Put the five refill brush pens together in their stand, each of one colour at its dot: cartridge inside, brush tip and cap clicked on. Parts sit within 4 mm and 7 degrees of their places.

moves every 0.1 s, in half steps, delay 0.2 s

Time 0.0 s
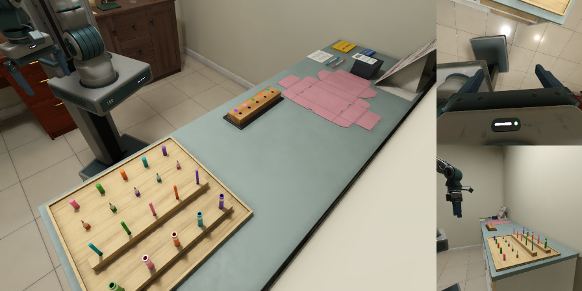C547 R371599392498600504449503414110e355503475

hold
R510496493
R523492484
R550498468499502499500
R577508451497506494491
R594516439495508491500
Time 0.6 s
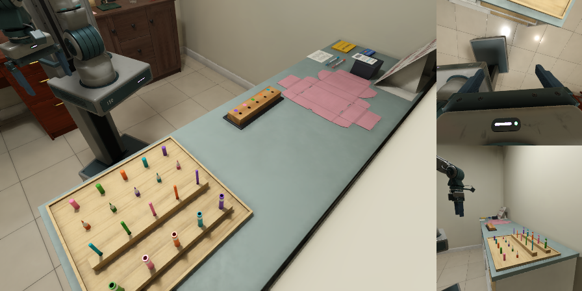C547 R376598389499600504448503414110e359502472

R595520432493508490486
R595520432493510490500
R595520432492512488486
R598520433491512487500
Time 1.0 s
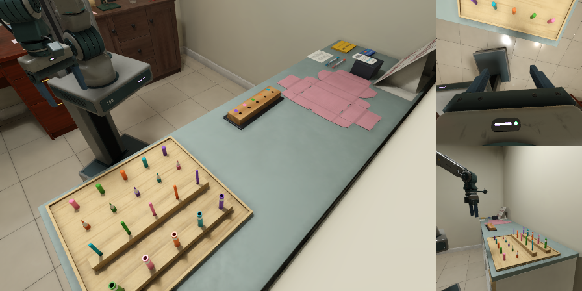C547 R396602376505600501443503418087e377503460

R598520433491512487486
R597522431491512487500
R597522431489514485487
R597518431489514485500
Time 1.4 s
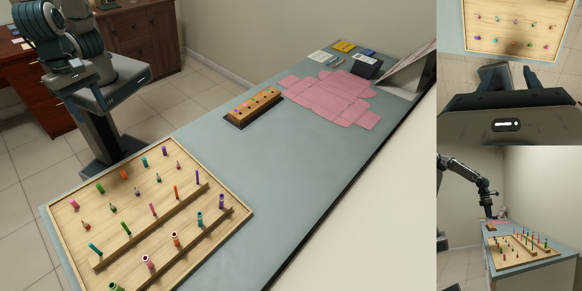C547 R416607361513599494437504423059e392508449

R595512432489514485485
R594512431488514487500
R591512431488514487497e557540465
R592516432488514487500
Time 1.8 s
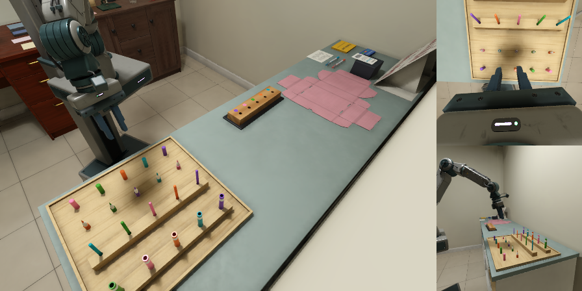C547 R436610347521597485430505429031e404516440

R594520434488514487500
R592520432488512490500
R590520432488512490500
R591524434489510491500
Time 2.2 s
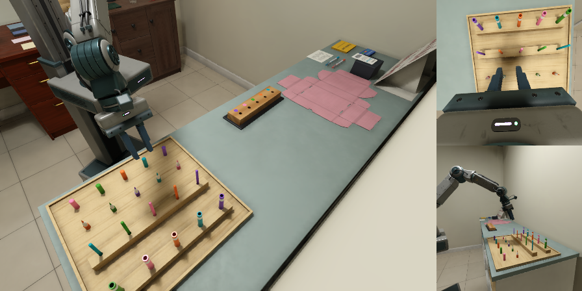C547 R458615331527593474423505436028e416526432

R592528432489510491500
R594536431490508492500
R592544432492508494500
R576550441
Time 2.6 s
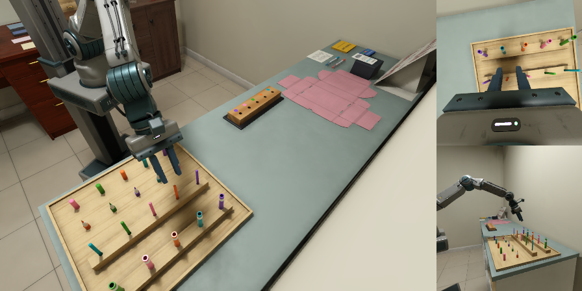C547 R477622317530590467419505441028e427542422

R556554457497502497500
R532548473
R513536485
R503520494
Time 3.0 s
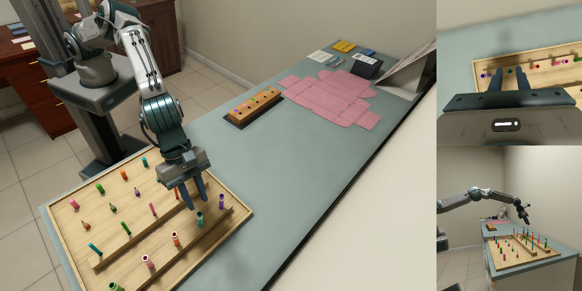C547 R487632310530589465418505443028e432561413

R499508499
hold
R500500500
hold
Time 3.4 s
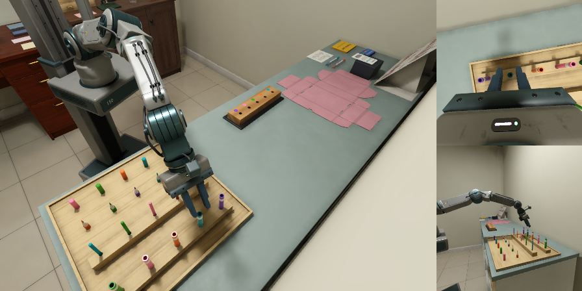C547 R488634309531588465418506443028e432563412

R497512503
R495532507e510504508
R495548507e511512506
R498554504
R497546500
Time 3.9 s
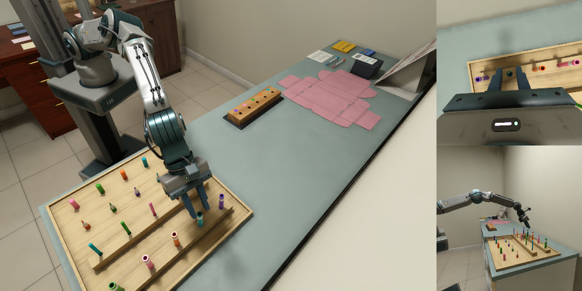C547 R487640310531589465418506443028e434564413

R497534500
R499518501
R500506500
R500500500
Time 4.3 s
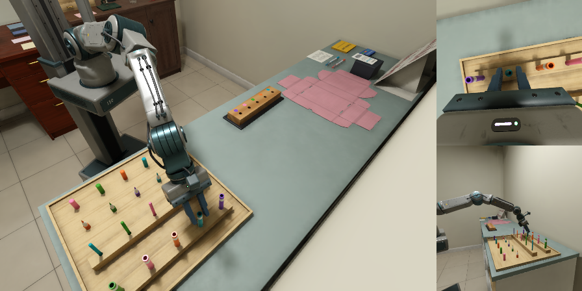C547 R487648310531589465418506443028e434567412

R500500500500500500472
hold
hold
hold
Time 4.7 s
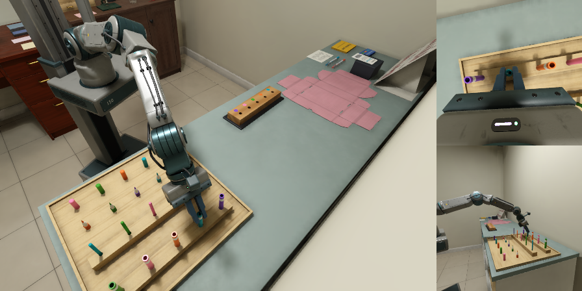C547 R487648310531588465418506443013e434567412

R500496500
R500484500
R500472500
R500464500
R500468503
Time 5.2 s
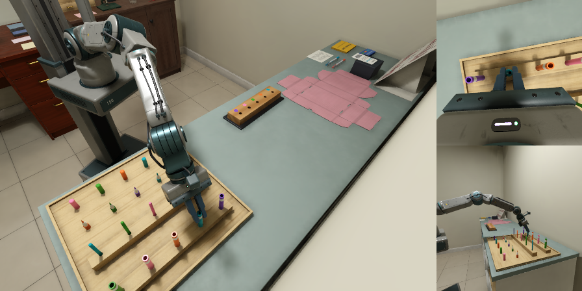C547 R487645310531588465418506443013e434566412

R500482503
hold
hold
R503476503
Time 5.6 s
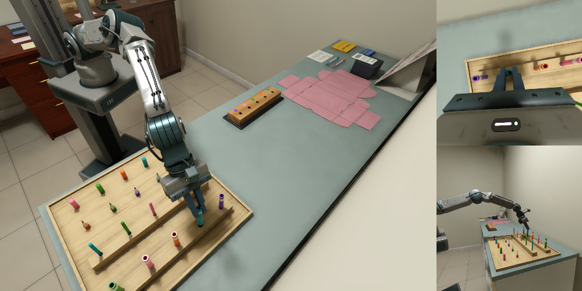C547 R487641311531588465418506443013e433564413

R505450512
R514430533500498500500
R524428556500496500500
R536436578500492500500
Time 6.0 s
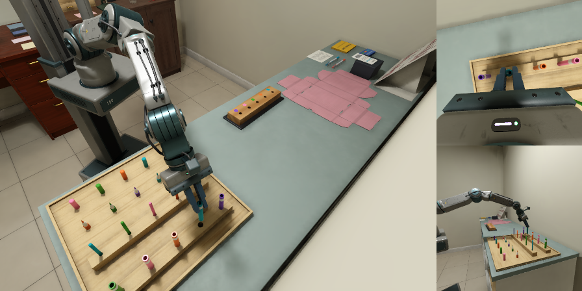C547 R489630315531588465419506442013e433558416

R540450591500490500500
R546466598501486501500
R550476606501484501500e512460570
R553486609500482500500
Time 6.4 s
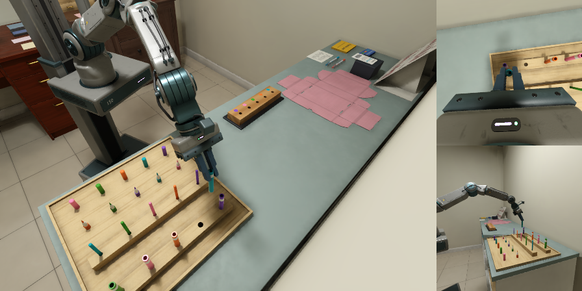C547 R497621331534588467423506436013e435546429

R553492612500482500500
R551494610500482500500
R553494612500480500500
R551498610500478500500
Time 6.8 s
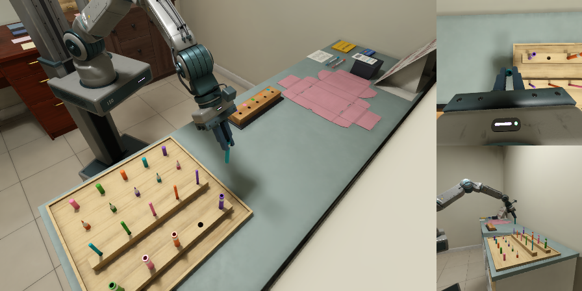C547 R509619354538588472432506427013e436538443

R550502606501476501500
R549506604501476501500
R549510607500476500500e506492543
R547510608500478500500
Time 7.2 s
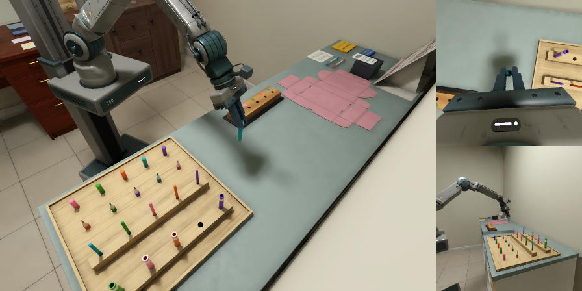C547 R522619380542589480447506415013e436534452

R547510606500478500500
R549512604500476500500
R553514606501476499500
R554516610501476499500
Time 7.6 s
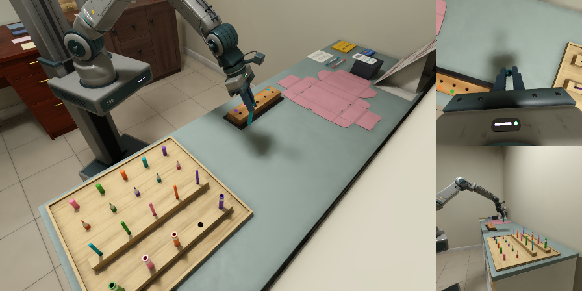C547 R533622402545588487463505407013e438534461

R550516609500478500500
R549514610500478500500
R549510610500480500500e519522542
R550510606500480500500e522526542
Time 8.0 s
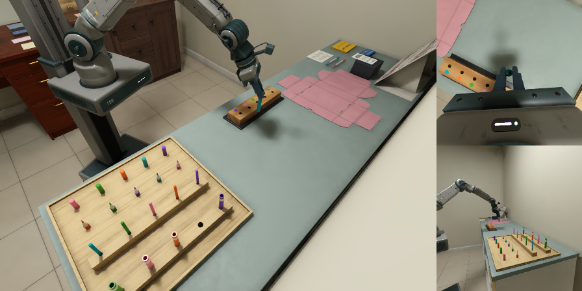C547 R543625422546588494476505403013e441537467

R550512603500482500500
R547512603501484499500
R546512604501484499500
R547514606500486500500
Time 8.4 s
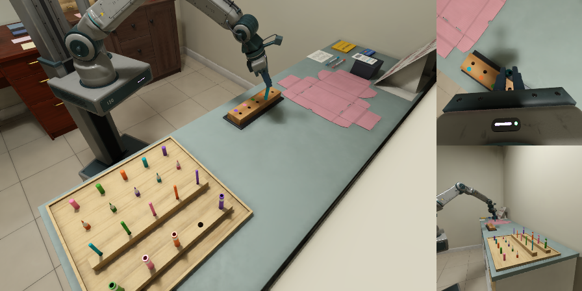C547 R556627447547588501491506401013e446543476

R547518603500488500500
R541520590500492500500
R533518572
R523518549
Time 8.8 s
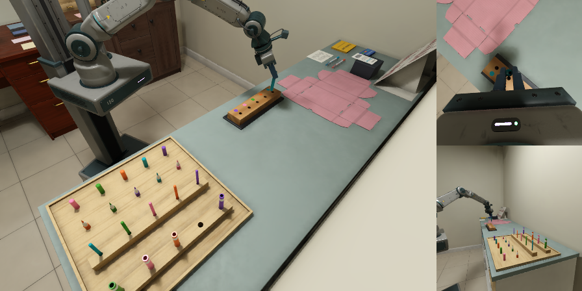C547 R565631466546589504498505400013e451552483

R513516529
R505510512
hold
hold
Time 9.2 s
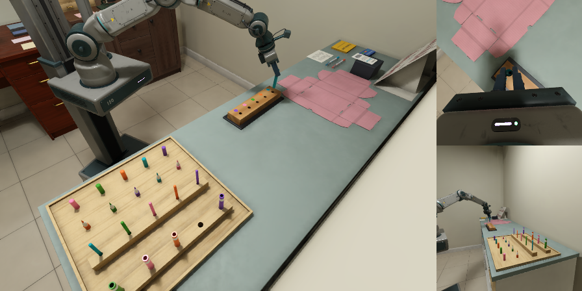C547 R568634473546589504498505400013e453557487

hold
R499514501
R497528503
R497532503
R497524503
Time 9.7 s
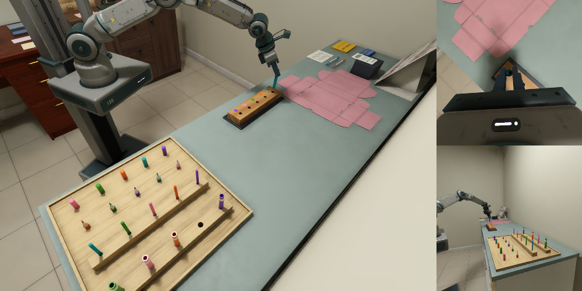C547 R568637473546589504498506400013e454558487

R499518501
R500516500
hold
hold
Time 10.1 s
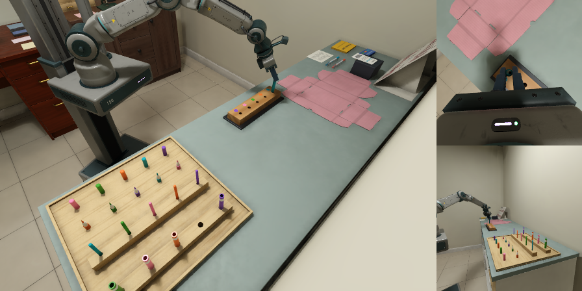C547 R568641474547588504498505400013e454560487

hold
hold
R500516500
R500530500
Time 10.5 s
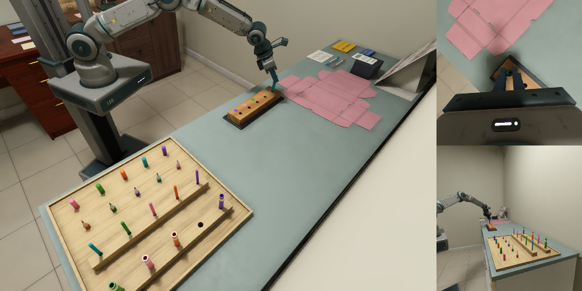C547 R568642474546588504498506400013e454560487

R501536499
R501526499
R500512500
R500504500499500499515
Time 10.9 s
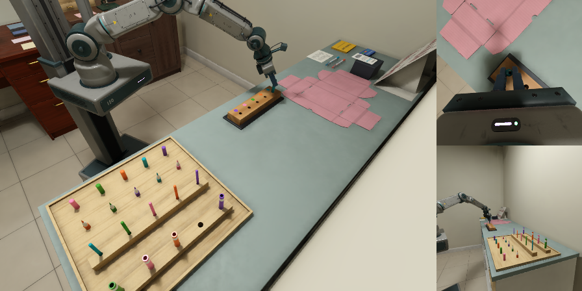C547 R568648473546589504498506400013e456563487

hold
R500500500500500500500
hold
hold
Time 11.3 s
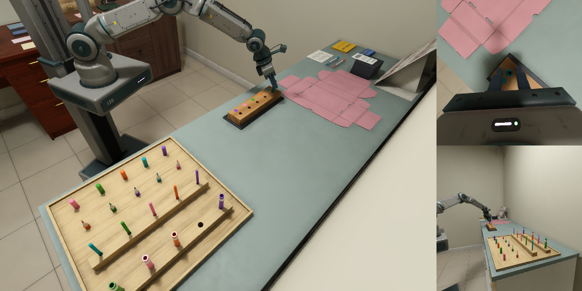C547 R568648473547588504498505400028e456563487

hold
R499478501e495490507
R497456500e490478507
R493450493e487472501
R487462474
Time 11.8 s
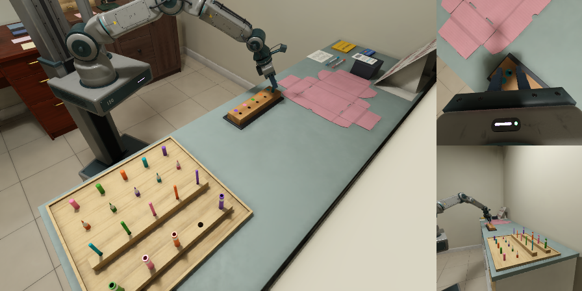C547 R568644474547588504498505400028e455561488

R474478445500504500500
R459486416500508500500
R448490398500510500500
R446492393500512500500
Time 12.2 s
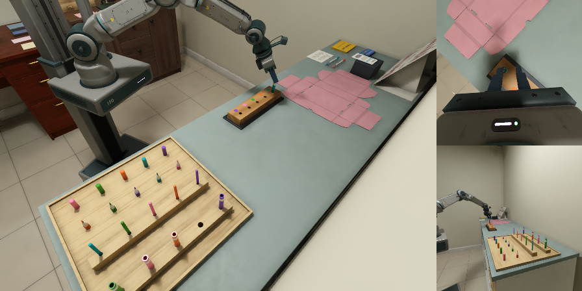C547 R562638463547588503495505400028e451552483

R446498395500514500500
R446502395500516500500
R447502397500518500500e482472465
R447500397500520500500
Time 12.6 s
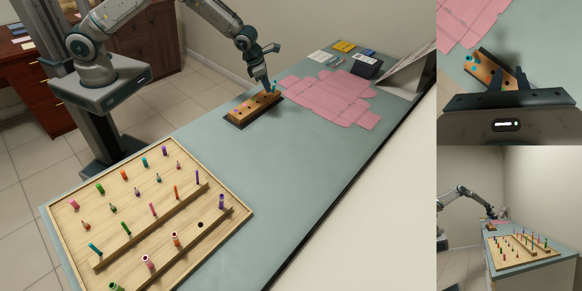C547 R550638441547588498485505401028e446543473

R445498398500520500500
R446496395500522500500
R446496395500522500500
R448498396500522500500
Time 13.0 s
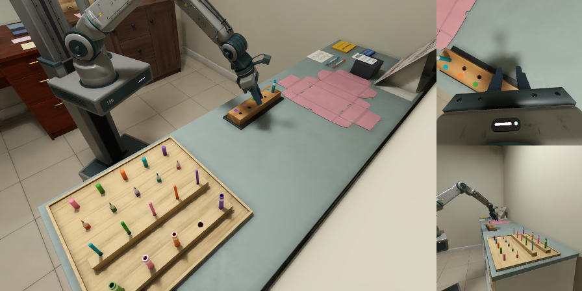C547 R540637422547588492473506404028e442538465

R450500391500524500500
R450498389499524499500
R449496390499524499500e493502466
R447496391500524500500
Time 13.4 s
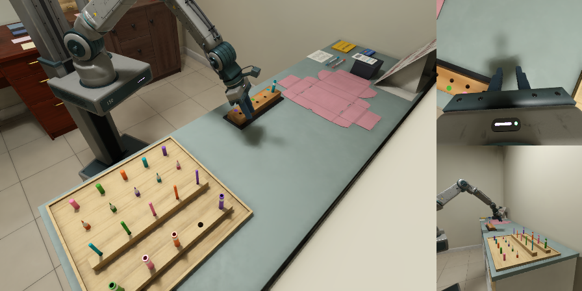C547 R526637396545588483455506411028e439536456

R449494393500524500500
R447492394500522500500
R444492394499522499500
R444494397499524499500
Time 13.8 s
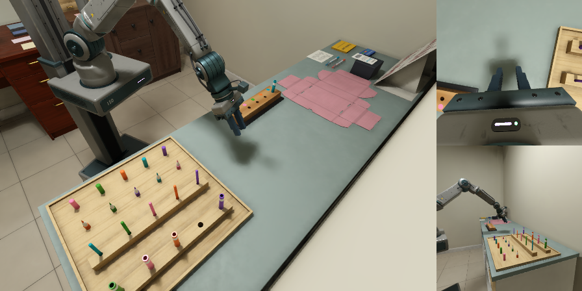C547 R516636377542587477442506419028e437537449

R446500395499522501500
R447502394499522501500
R447504394499522499500e501526456
R446502395499520499500e498528453
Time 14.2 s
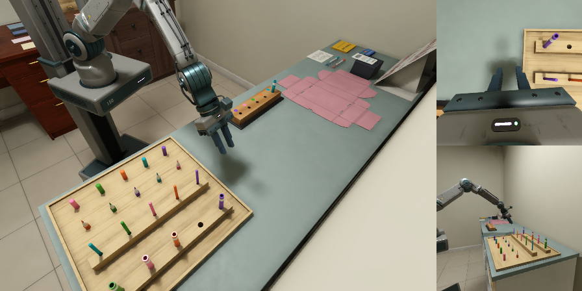C547 R503635355538587469430506429028e436540440

R446500395500518500500e495530447
R446498393500518500500e493534444
R446498393499516499500e489538443
R444498394499516499500
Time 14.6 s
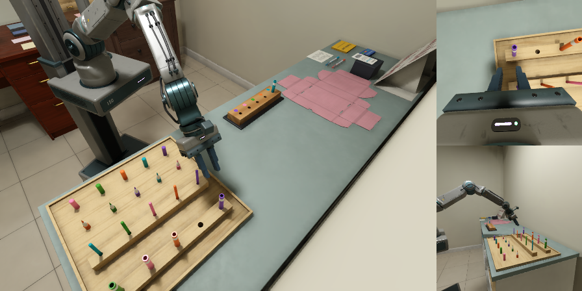C547 R491636333533587464420506440028e435547429

R444498394500514500500
R447498397499510501500
R455502411499506499500
R465508432
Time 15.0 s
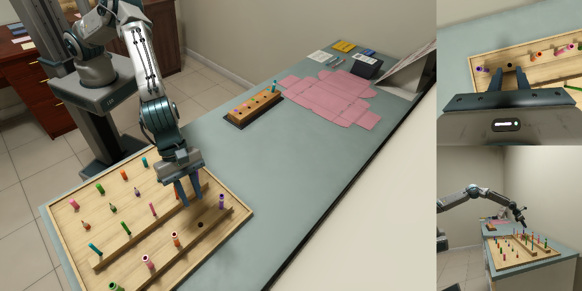C547 R479635311529587461414506449028e431557415

R475514455
R486516475
R495510491
hold
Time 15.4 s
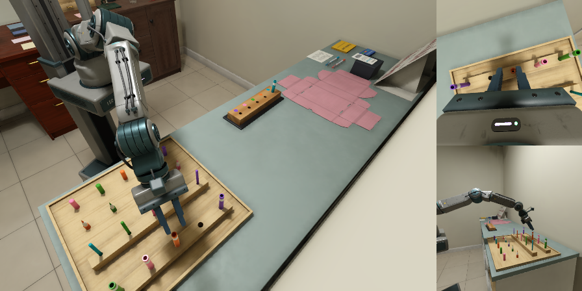C547 R472637298529587460413506450028e427564406

R500500500
hold
R500502500
R500522500
R500540497
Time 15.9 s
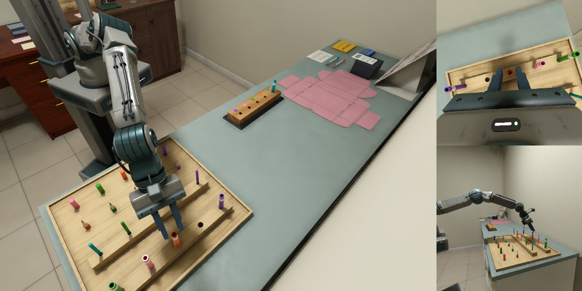C547 R472639297529587460413506450028e427564406

R502546496
R502538496
R500520500
R499508501
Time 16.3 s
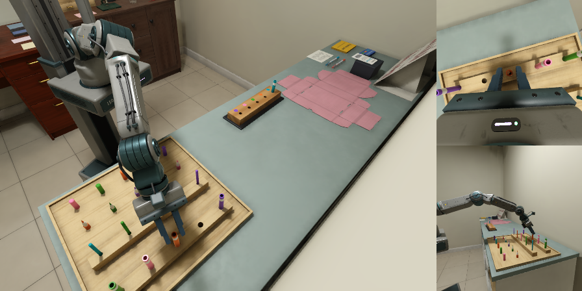C547 R472647297529587460413506450028e427569405

R500500500
hold
hold
R500500500499500501472
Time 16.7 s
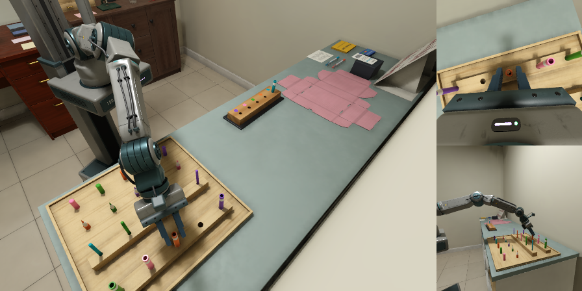C547 R472648297529587460413506450028e427569404

hold
hold
hold
R499498499
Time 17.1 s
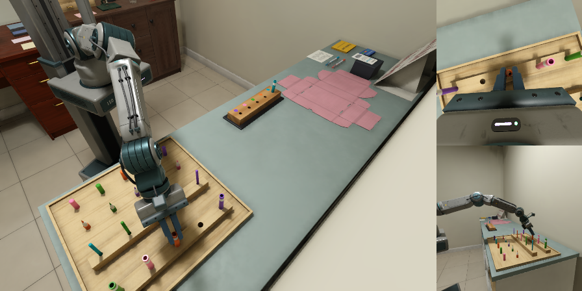C547 R472648297529587459413505450013e428569405

R499486499
R499472499
R500464500
R501468501
R500480500
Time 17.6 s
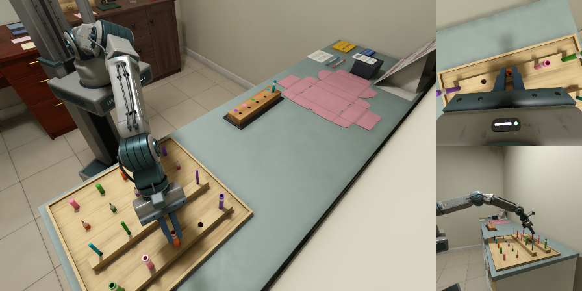C547 R472643296529587459413506450013e427567405

hold
hold
hold
R504476510
R512452525
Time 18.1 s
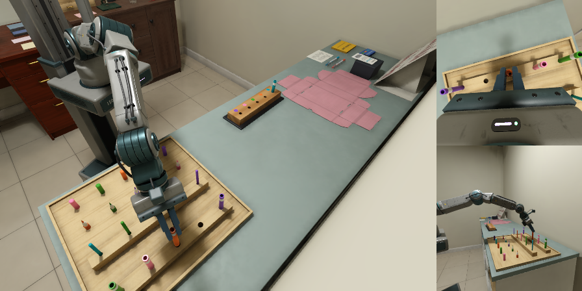C547 R472641296529587459413505450013e427566405

R524442554500498500500
R537450577501494501500e522436563
R549466596501490501500e525438572
R552478604500486500500e519442572
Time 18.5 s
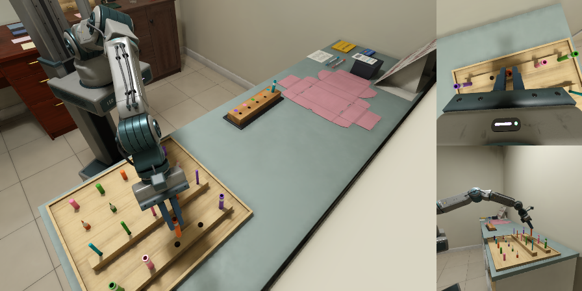C547 R475632304530586459414506449013e429555414

R551488607500484500500e514448569
R552490604500484500500e508452563
R552496602501482501500e507460556
R550502600501480501500e505466550
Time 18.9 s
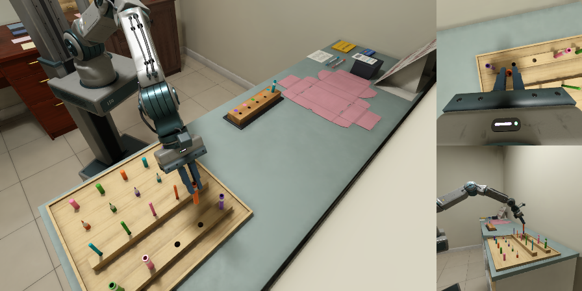C547 R487627325534586462420505441013e433544429

R550504603503478500500e502470547
R550506606501478499500e498472545
R550508606500478500500
R549508604500478500500
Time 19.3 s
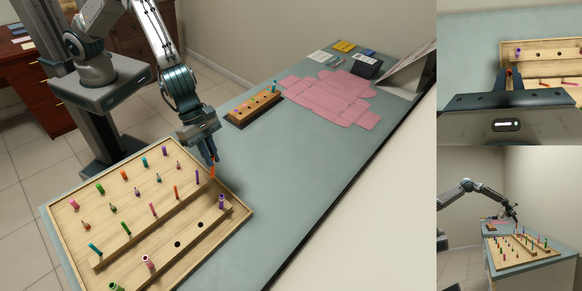C547 R500628349539587469431506428013e433537439

R550506603500476500500
R550504606500476500500
R550504606500476500500
R550508609501476501500
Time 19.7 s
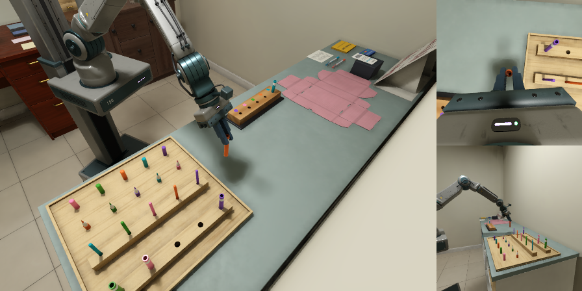C547 R511629371544587476444506417013e433533447

R553510606501476501500
R553508606501476499500
R551504607501476499500e511502539
R549500610500478500500e513502545
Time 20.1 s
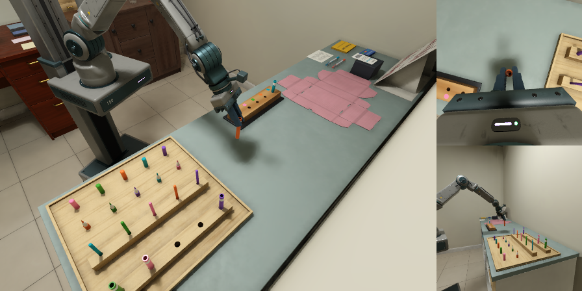C547 R523631394547587484459506409013e434532454

R550500611500478500500e513504545
R550500611500478500500e514506542
R548500613500480500500
R550502614500482500500
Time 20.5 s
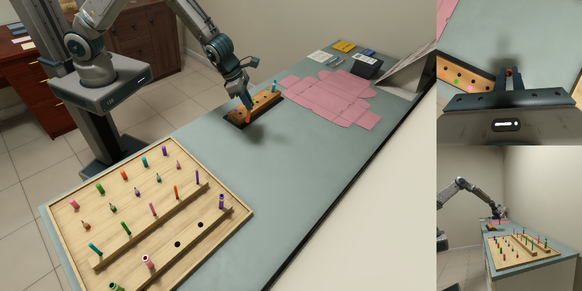C547 R533631414549587491473506404013e437533463

R549506610500484500500
R549508607501484499500
R547508608501486499500
R544508605500488500500
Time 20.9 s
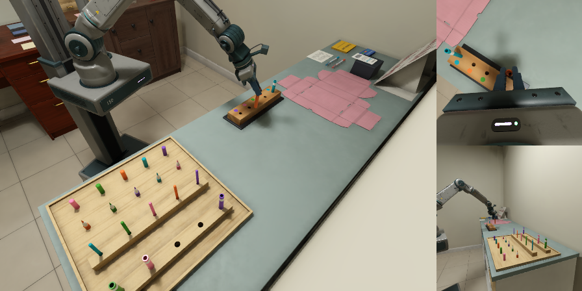C547 R544632438549587498485506401013e441537473

R541510593500492500500
R536510573
R526510549
R514512528
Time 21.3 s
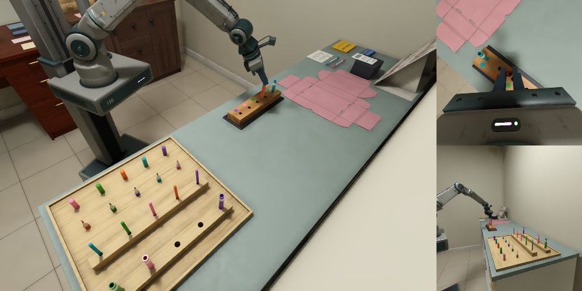C547 R554634458549587502493506400013e446543482

R507508510
hold
hold
hold
